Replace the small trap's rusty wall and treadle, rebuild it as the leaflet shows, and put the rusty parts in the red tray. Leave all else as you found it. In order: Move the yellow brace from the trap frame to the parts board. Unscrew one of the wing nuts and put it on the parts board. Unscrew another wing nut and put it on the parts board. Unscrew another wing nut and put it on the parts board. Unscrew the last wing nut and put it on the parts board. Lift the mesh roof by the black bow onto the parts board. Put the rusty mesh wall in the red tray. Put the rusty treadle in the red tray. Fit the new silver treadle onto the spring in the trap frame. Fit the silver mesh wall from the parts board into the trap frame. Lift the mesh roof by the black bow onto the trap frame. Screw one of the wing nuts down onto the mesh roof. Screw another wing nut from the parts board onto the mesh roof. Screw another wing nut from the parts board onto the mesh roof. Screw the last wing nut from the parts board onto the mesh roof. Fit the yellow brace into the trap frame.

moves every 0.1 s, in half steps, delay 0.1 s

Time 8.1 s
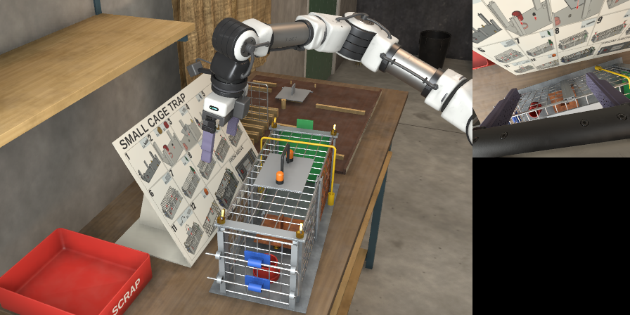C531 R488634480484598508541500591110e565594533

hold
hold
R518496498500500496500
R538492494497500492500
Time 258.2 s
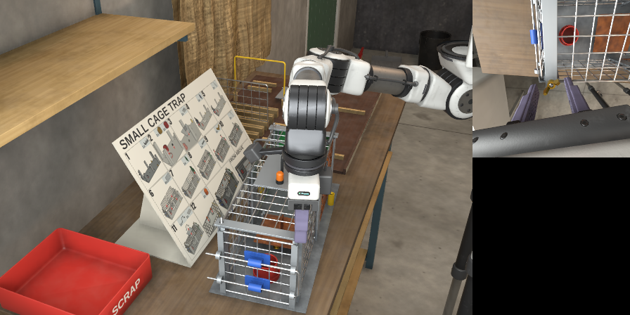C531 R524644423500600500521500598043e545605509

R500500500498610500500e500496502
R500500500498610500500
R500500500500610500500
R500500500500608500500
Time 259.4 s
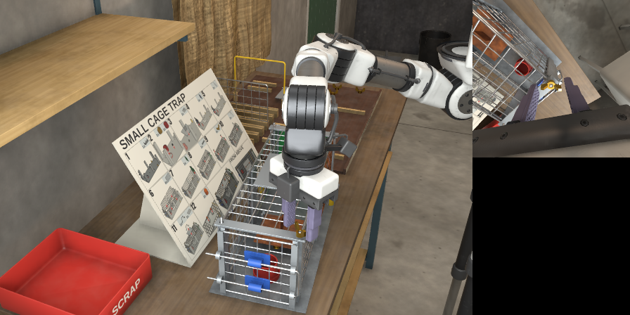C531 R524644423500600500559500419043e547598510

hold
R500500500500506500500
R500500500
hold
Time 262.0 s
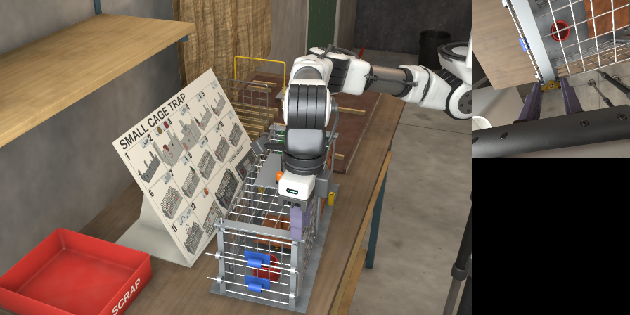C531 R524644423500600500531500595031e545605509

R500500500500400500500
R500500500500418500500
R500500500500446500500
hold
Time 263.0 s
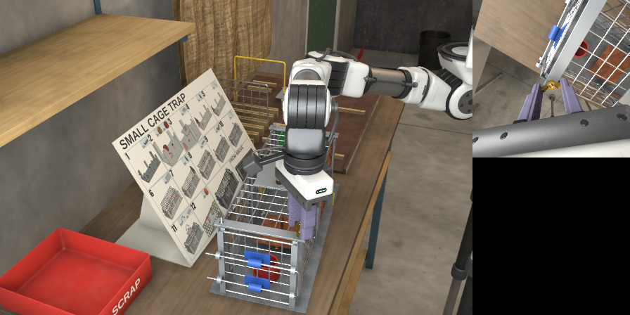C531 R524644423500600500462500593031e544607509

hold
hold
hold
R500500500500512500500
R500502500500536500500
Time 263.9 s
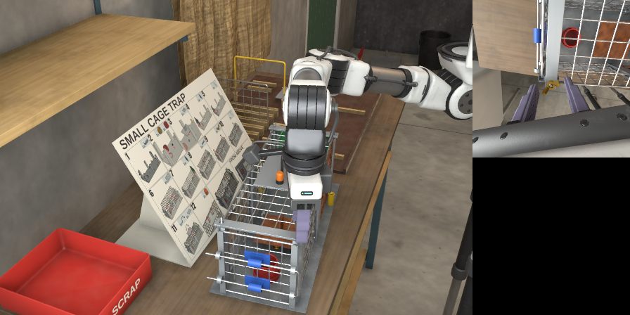C531 R524644424500600500511500599043e544606509

R502500498500610500500
R500500500500610500500
R500500500500610500500
R500498500500610500500
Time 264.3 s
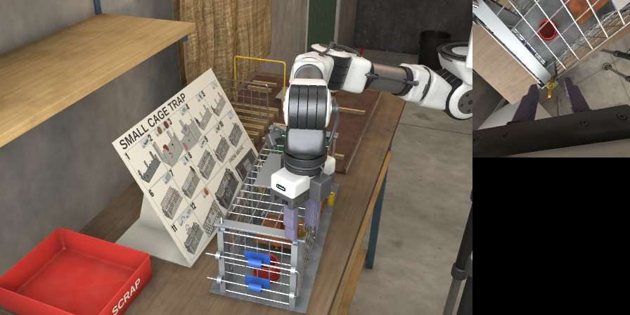C531 R524644423500600500578500563043e545603509

R500500498500610500500
R500500500498610500500
R500500500500610500500e500494504
R500500502500608500500
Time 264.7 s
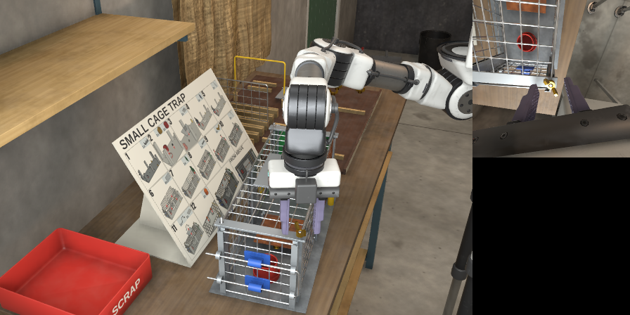C531 R524644423500600500600500490043e546601510

R500500498500608500500
R498502500500610500500
R500500500500600500500
R500500500500580500500
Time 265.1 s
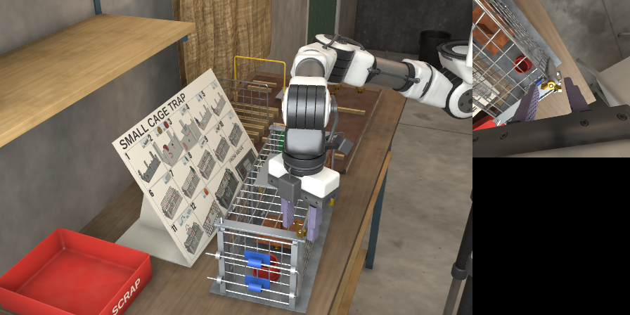C531 R524644423500600500565500424043e546599510

R500498500500552500500
R500500500500526500500
R500500500
hold
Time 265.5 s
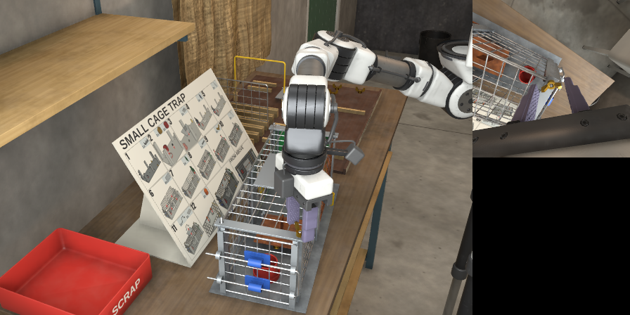C531 R524644423500600500537500407043e547597510

hold
R500500500500498500460
R500500500500500500460
R500500500500500500460
hold
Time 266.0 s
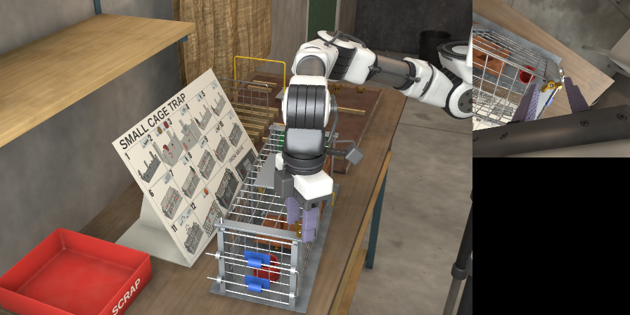C531 R524644423500600500537500407039e547597510

R500500500500500500468
hold
R500500500500486500500
R500500500500464500500
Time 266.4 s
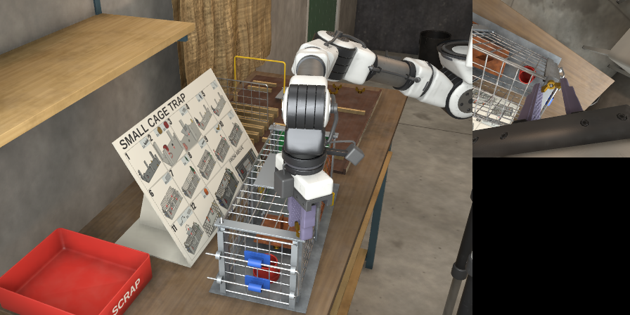C531 R524644423500600500538500407031e547597510

R500500500500436500500
R500500500500412500500
R500500500500398500500
R500500500500392500500
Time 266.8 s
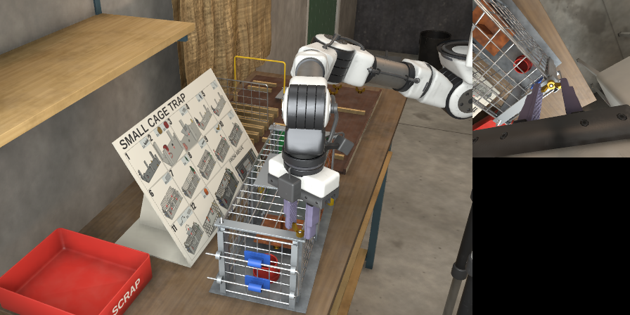C531 R524644423500600500577500437031e546599510

R500500500500390500500
R500498500500390500500
R500498500500390500500
R500500500500390500500
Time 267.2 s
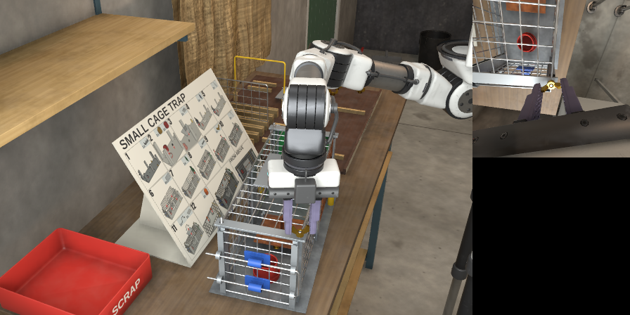C531 R524644423500600500600500509031e545601510

R500500500500390500500
R502500500500390500500
R502500500500390500500
R502500500500390500500
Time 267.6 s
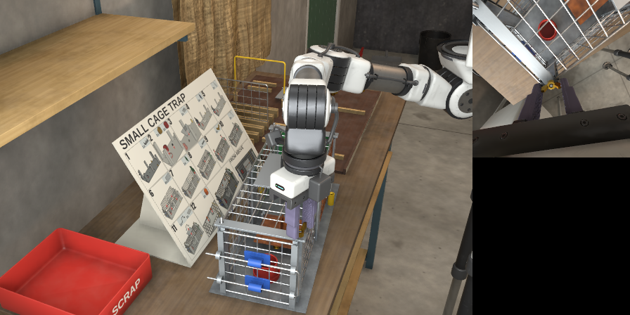C531 R524644423500600500565500576031e545604509

R500500500500390500500
R500500500500390500500
R500500500500402500500
R502500502500420500500
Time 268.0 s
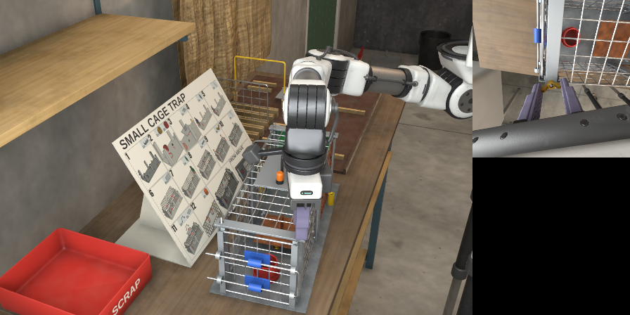C531 R524644423500600500494500600031e544606509

R502500502500446500500
R502500500500474500500
hold
hold
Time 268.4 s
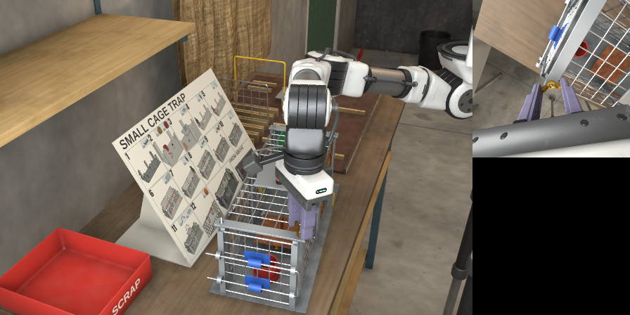C531 R524644423500600500462500593031e544607509

R502500502500500498514
R502500502500500498512
hold
R500500500500502500500
R498500500500506500500
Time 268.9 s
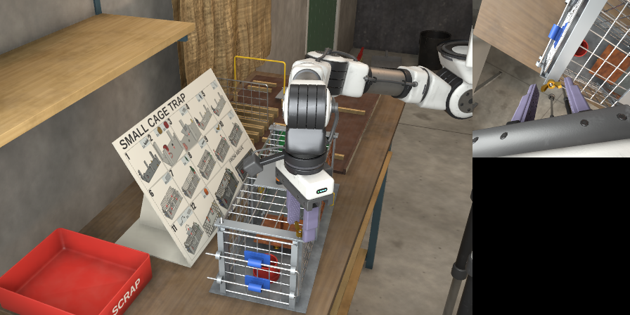C531 R524644423500600500462500592045e544607509

R498500500500524500500
R500500500500548500500
R500500500500578500500
R500500500500598500500
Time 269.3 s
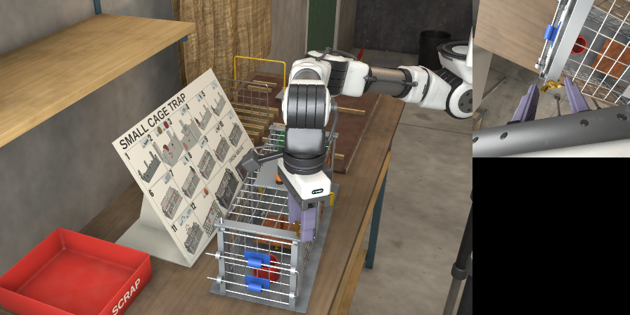C531 R524644423500600500478500598043e544606509

R500500500500608500500
R502500500500608500500
R500500498500610500500
R500500500500610500500
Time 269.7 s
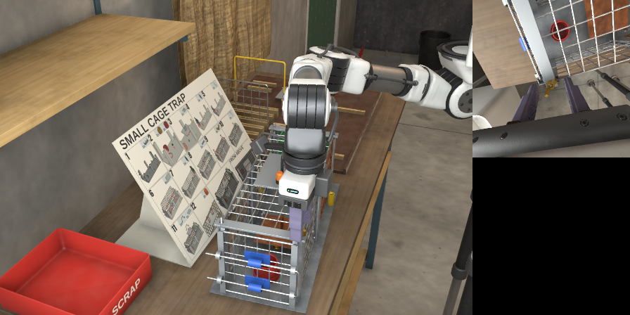C531 R524644423500600500548500588043e545604509

R500500500500610500500
R500500500500608500500e502496502
R500500500500610500500
R500500500500610500500
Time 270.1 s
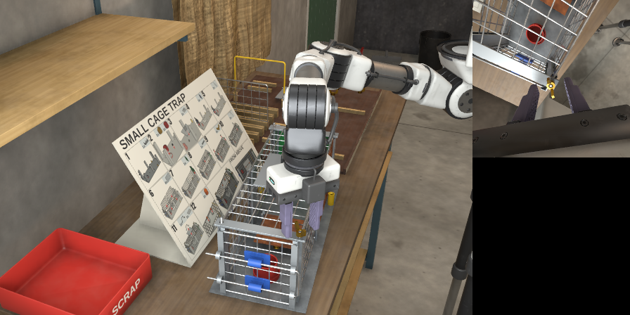C531 R524644423500600500596500529043e545602510

R500498500500610500500
R500500500500608500500
R500500500500610500500
R498500500500606500500
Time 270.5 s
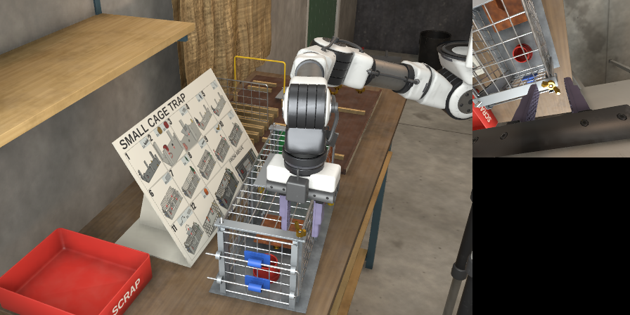C531 R524644423500600500589500454043e546600510

R498500500500590500500
R500500500500568500500
R500500500500538500500
R500500500500514500500
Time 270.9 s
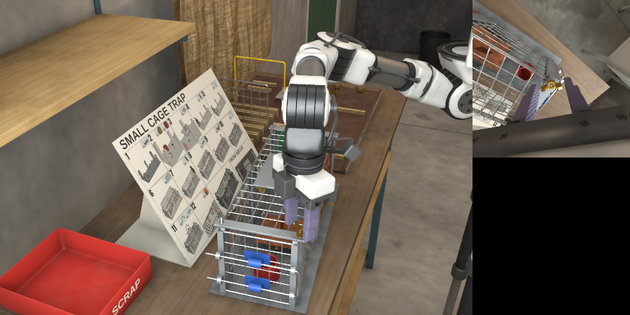C531 R524644423500600500543500410043e547597510

R500500500
hold
R500500500500500500460
R500500500500500500460
R500500500500500500460
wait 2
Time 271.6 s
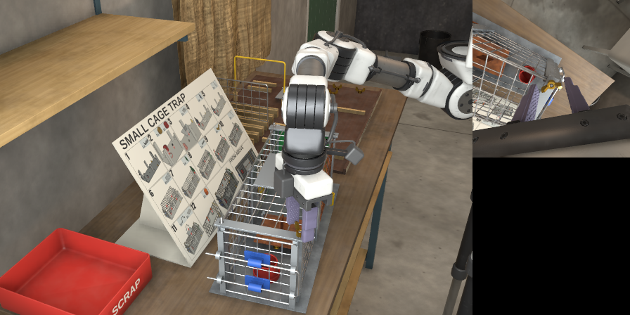C531 R524644423500600500537500407043e547597510

R500500500500500500468
R500500500500496500500
R500500500500476500500
R500500500500450500500
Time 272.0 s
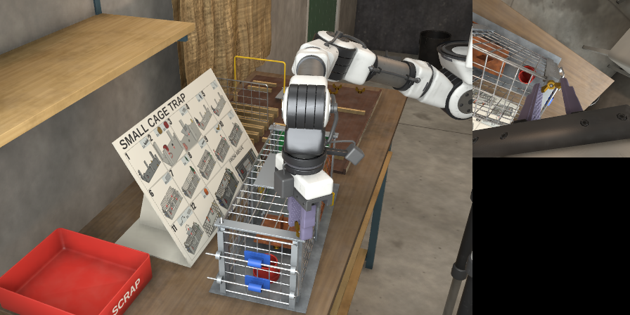C531 R524644423500600500538500408031e547597510

R500500500500422500500
R500500500500404500500
R500500500500394500500
R500500500500390500500
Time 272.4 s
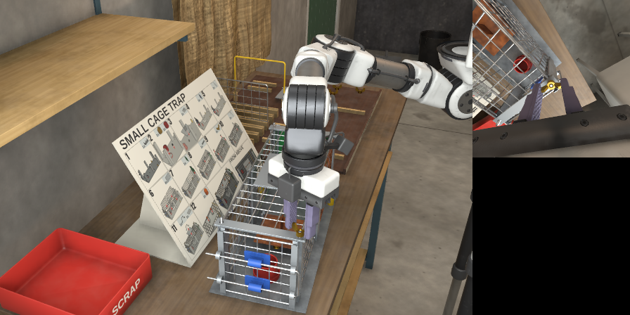C531 R524644423500600500577500437031e546599510

R500500500500390500500
R500500500500390500500
R500500500500390500500
R500498500500390500500
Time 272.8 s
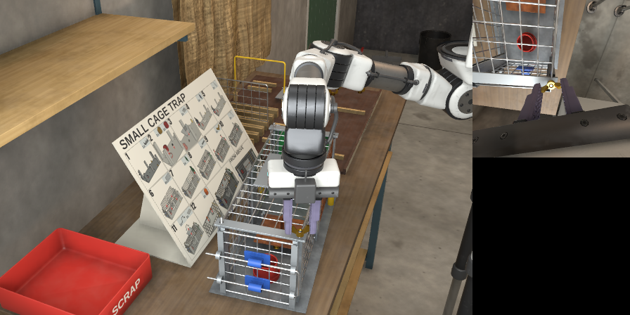C531 R524644423500600500600500509031e545602509

R500498500500390500500
R498498500500390500500
R498498500500392500500
R498498500500392500500
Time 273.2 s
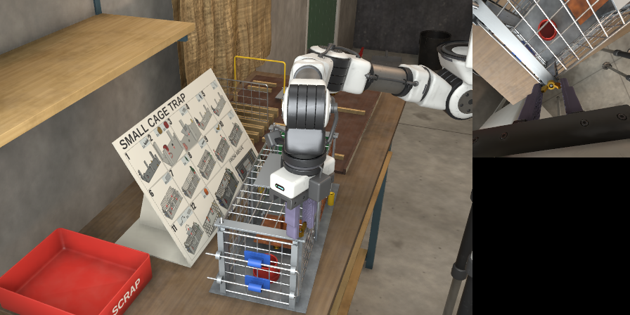C531 R524644423500600500565500576031e545604509

R500498500500390500500
R500498500498392500500
R500498500500410500500
R500498500500432500500
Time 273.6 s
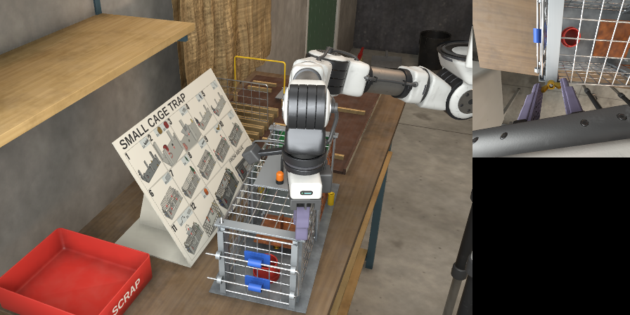C531 R524644423500600500494500600031e544606509

R500498500500462500500
hold
R500500500500498500500
hold
